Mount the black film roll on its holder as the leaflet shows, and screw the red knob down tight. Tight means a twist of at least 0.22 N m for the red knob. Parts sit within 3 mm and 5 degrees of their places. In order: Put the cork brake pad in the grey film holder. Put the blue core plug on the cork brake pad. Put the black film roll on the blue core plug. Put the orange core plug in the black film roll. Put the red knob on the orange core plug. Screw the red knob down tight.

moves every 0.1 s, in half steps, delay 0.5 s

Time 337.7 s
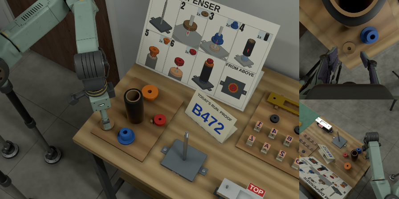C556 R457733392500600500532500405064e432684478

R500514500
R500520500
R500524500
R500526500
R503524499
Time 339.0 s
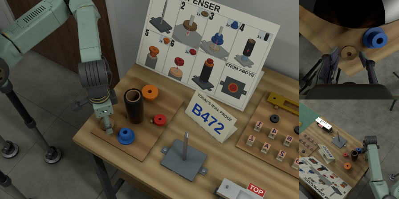C556 R457743392500600499532500405058e433689479

R500504500
R500504500
R500504500
hold
R501502498
R501502498
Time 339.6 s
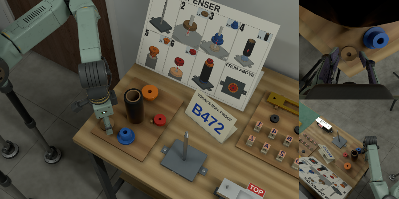C556 R457743392500600499532499405058e433689479

R500502500
R500502500
R500504500
R500504500
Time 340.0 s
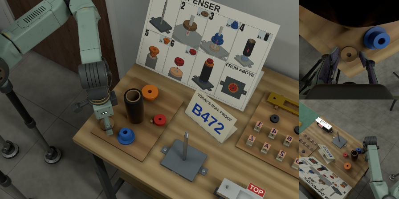C556 R457744392500600499532500405058e433690479

R500500500
hold
hold
hold
hold
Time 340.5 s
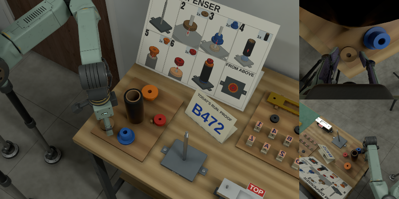C556 R457745392500600500532500405058e433690479

hold
R500498500
R500494500
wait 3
R501500503500500500483
hold
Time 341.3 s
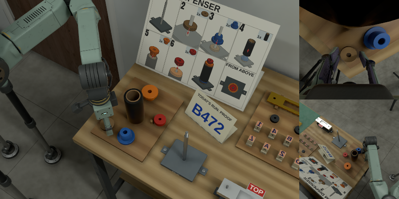C556 R457744392500600499532499405058e433690479

hold
hold
R499500502
hold
R500500500500500500494
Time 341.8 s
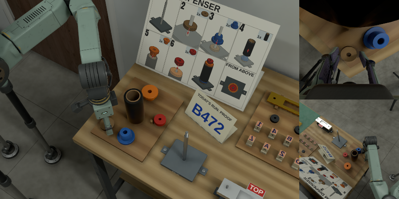C556 R457744392500600499532499405058e433690479

hold
hold
hold
hold
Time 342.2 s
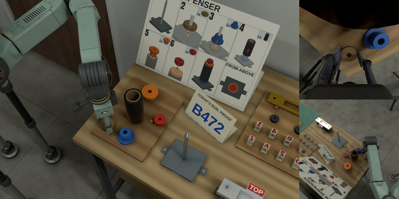C556 R457744393500600499532499405046e432690480

R500490500
R500478500
R500464500
R501452498
R501442498502500501500
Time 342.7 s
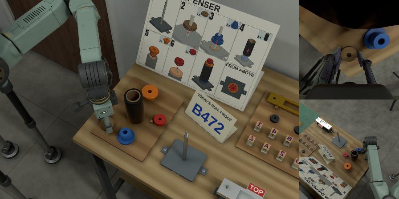C556 R457744393500600499532499405046e432690480

R504436497
R508434493
R511434488
R514438482
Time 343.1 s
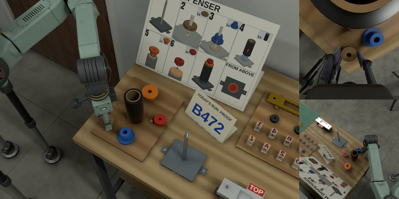C556 R457738393500600499532499405046e432687479

R516442477
R518444473
R520448470
R525452468
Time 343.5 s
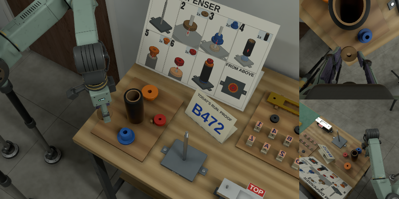C556 R459724391500600500532500405046e433680477

R529454465
R533462466
R540468466
R550478469
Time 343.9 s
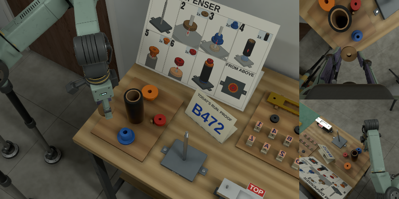C556 R462711386500600500532500405046e436673470

R557484468
R561486469
R560490466
R559492465
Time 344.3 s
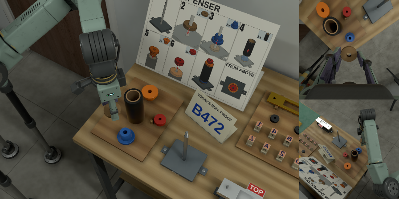C556 R469701379499600500532501405046e440668461

R559492465
R558490467
R555490468
R551490470
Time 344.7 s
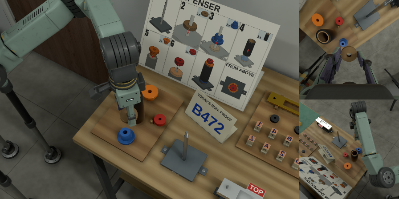C556 R481697372499600500532501405046e445666450

R545492474
R534494482
R524496488
hold
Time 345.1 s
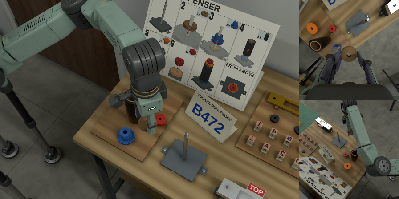C556 R494695364499600500532501405046e449665438

R504500497
hold
hold
R506502501
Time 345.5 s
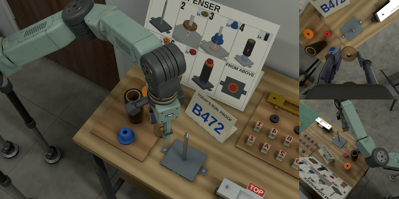C556 R503694359499600500532500405046e451665427

R511502501
R517502502
R521502504
R525504504
R529506504
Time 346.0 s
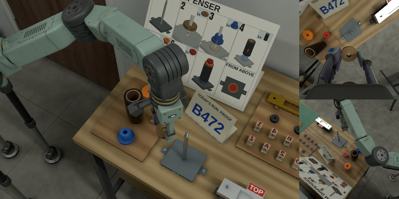C556 R504694359500600500532500405046e452665425

R531506505
R529506504
R529506504
R525508504
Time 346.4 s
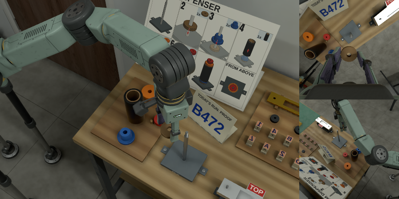C556 R507694359500600500532500405046e452665423

R519512503501498498500
R512514504
R504512500
R502510501
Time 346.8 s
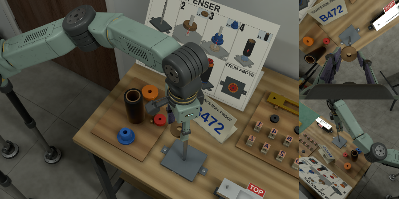C556 R514695360499600500532500405046e453666418

R500506500
hold
hold
hold
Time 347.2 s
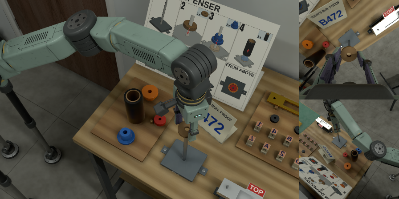C556 R518698361500600501533500406046e453667416

R500500500
R500502500
R498504499497502501500
hold
R498502499
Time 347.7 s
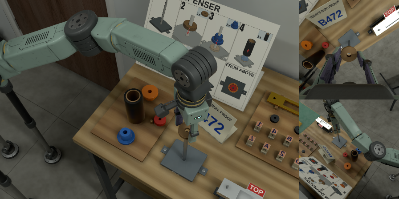C556 R518699361500600501533500406046e454668416

R498502499
R498506499
R500508500
R500508500
R499506502
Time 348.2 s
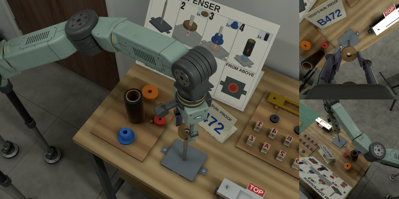C556 R518700361500600499532499405046e454668417

R499506502
R500506500
R500508500
R500506500
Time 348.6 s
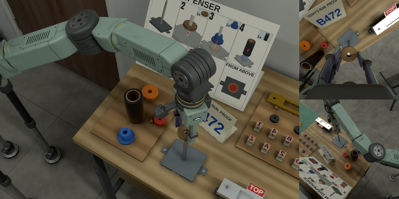C556 R518701361500600499532499405046e454669418

R500506500
R500506500
R500506500
R500506500
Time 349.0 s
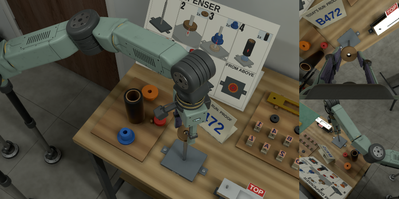C556 R518702361500600499532499405046e454670419

R500506500
R500506500
R500504500
hold
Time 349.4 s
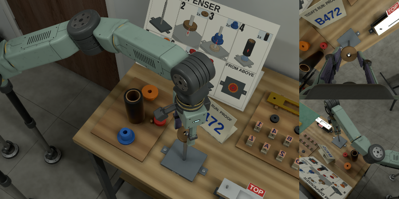C556 R518704361500600499532499405046e454670419

hold
hold
R500502500
R500504500
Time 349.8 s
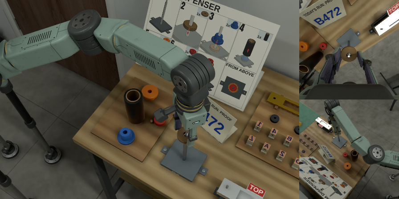C556 R518705361500600499532499405046e455671420

R500506500
R500508500
R500510500
R500500500500500500500
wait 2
R500500500
hold
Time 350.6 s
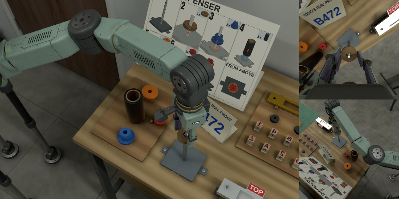C556 R518705361500600499532499405046e455671420

hold
hold
R502500501
hold
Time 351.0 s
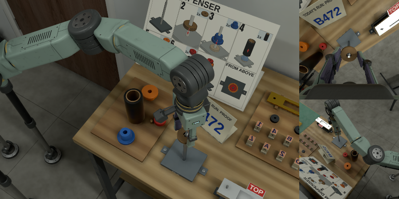C556 R518706361500600499532499405046e455671420

R500502500
hold
R500502500
R500504500
R500504500
R500504500
R500504500
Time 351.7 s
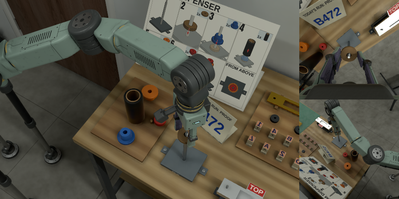C556 R518706361500600499532499405046e455671420

R500504500
R498504499
hold
R500504500
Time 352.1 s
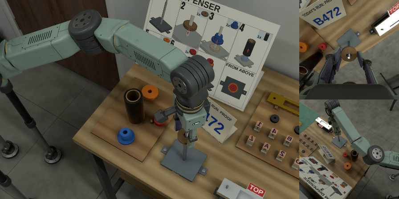C556 R518706361500600499532499405046e455672421

R500504500
R500504500
hold
R498504499
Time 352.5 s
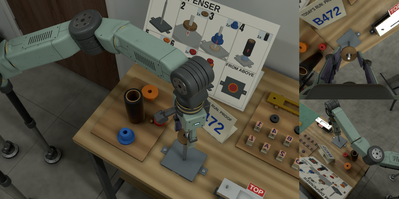C556 R518707361500600499532499405046e455672421

R500504500
R500504500
R500504500
hold
